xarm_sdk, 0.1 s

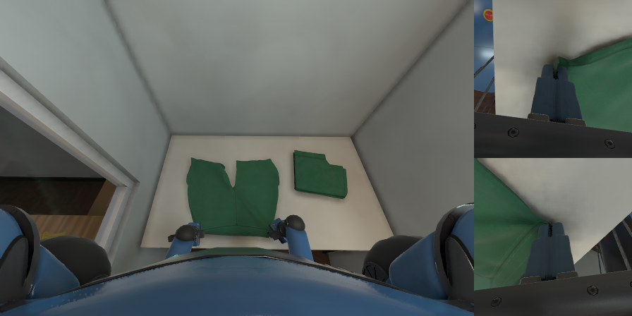R 246 -175 30, 1 22 -98, -79 -59 -14, 3. L 249 192 28, 18 0 -98, 98 0 18, 3. Base. Head 0 57. Camera 99 0 957, 54 0 -84, 0 -100 0
right.set_servo_cartesian([245.8, -175.5, 30.4, -172.0, 9.7, -52.0])
right.set_gripper_position(24)
left.set_servo_cartesian([248.9, 192.1, 28.0, 169.4, 0.2, 89.7])
left.set_gripper_position(27)
base.move(0.0, 0.0, 0.0)
head.move(0.0, 57.2)

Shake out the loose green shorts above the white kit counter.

right.set_servo_cartesian([241.9, -176.5, 29.7, -172.5, 9.4, -51.9])
right.set_gripper_position(45)
left.set_servo_cartesian([243.0, 193.1, 26.8, 170.0, 0.2, 89.9])
left.set_gripper_position(17)
base.move(-0.2, 0.0, 0.0)
head.move(-0.1, 57.3)
